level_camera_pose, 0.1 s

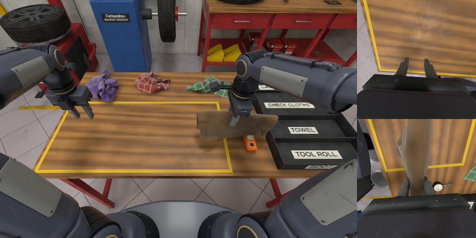R 194 479 375, 0 100 0, 0 0 100, 34. L -340 464 378, 0 100 0, 100 0 0, 40. Base. Head 0 52. Camera 616, 0 79 61, 100 0 0
R549620344500600500500500600034 L415616344500600500600500500040 B500500500 E500500

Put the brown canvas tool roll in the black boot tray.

R557620344500600500500500600028
